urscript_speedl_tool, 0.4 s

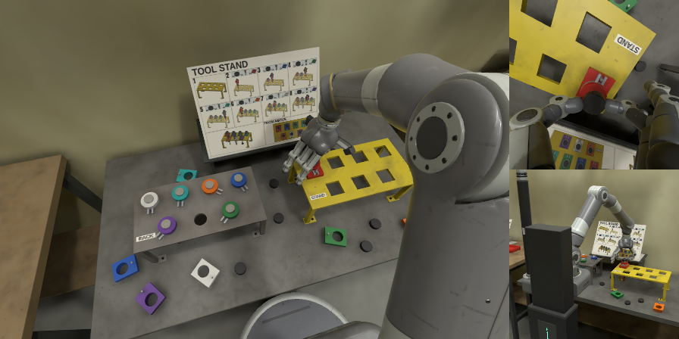R 193 649 456, -2 100 -1, -78 -2 -63, 32, tips 0 -29 158, 30 94 176, 0 26 160, -30 95 176. Base. Camera 839, 0 84 54, 100 0 0

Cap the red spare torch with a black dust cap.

speedl(in_tool([-0.001, 0.000, 0.013, 0.00, 0.00, 0.00]), a=5)
rq_move(226)
set_thumb([0.000, 0.000, 0.000])
set_index([0.000, 0.000, 0.000])
set_middle([0.000, 0.000, 0.000])
set_ring([0.000, 0.000, 0.000])
set_base([0.000, 0.000, 0.000])
